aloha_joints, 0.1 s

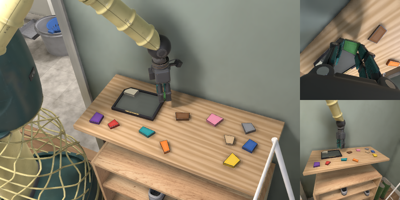R joints 141 -12 14 103 1 -36 6, 716 -9 70, 0 0 -100, 20 -98 0, 42. Torso joints 630. Base. Camera 840 -1040 1076, -12 70 -71, 99 8 -10
[2.457, -0.213, 0.239, 1.798, 0.011, -0.634, 0.110, 0.38, 0.630, 0.000, 0.000, 0.000]

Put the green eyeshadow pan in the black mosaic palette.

[2.470, -0.245, 0.230, 1.814, 0.070, -0.624, 0.224, 0.35, 0.629, 0.000, 0.000, 0.000]
